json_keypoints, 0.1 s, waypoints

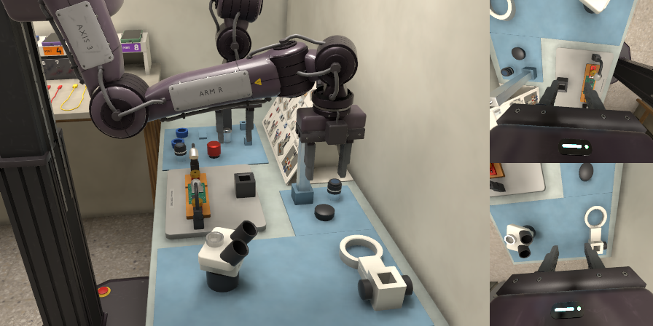R 502 -281 237, 0 0 -100, 100 0 0, 50. L 354 -87 225, 0 0 -100, -100 -1 0, 50. Base. Camera 269 -968 655, 10 86 -49, 99 -12 -1
{"right": {"points": [501.2, -281.5, 356.6, 466.5, -281.0, 236.4, 537.0, -280.9, 236.7]}, "left": {"points": [353.6, -87.5, 345.2, 318.5, -87.7, 225.2, 388.7, -86.8, 225.2]}, "base": [0.0, 0.0, 0.000]}

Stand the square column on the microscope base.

{"right": {"points": [501.1, -281.1, 357.0, 465.9, -280.0, 237.0, 536.3, -280.9, 237.0]}, "left": {"points": [392.2, -74.1, 369.0, 357.9, -74.9, 248.7, 428.2, -73.2, 249.2]}, "base": [0.5, -0.1, 0.000]}
